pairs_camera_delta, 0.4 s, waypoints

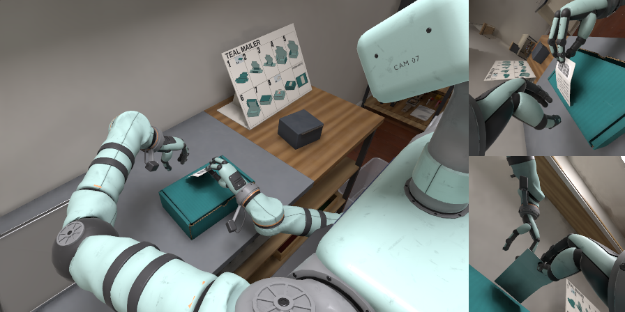R -65 35 797, -64 -17 75, -25 -88 -41, 0, tips 13 33 103, 18 41 104, 3 40 104. L -162 21 824, -8 65 75, -74 47 -49, 27, tips 13 -19 105, 17 -58 106, 4 -58 105. Base. Camera 1575, 0 -73 -68

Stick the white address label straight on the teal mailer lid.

R: position x=+4 y=+9 z=+4 rotation rx=+0.0 ry=+0.2 rz=+0.3 thumb thumb_x=+3 thumb_y=+18 thumb_z=-9 index index_x=-2 index_y=-15 index_z=-9 middle middle_x=+1 middle_y=-7 middle_z=-4 | L: position x=+0 y=+1 z=+0 grip=-3 thumb thumb_x=+0 thumb_y=-1 thumb_z=+0 index index_x=+0 index_y=+0 index_z=+0 middle middle_x=+0 middle_y=+0 middle_z=+0 | base forward=+1 left=+0 turn_left=+0.0
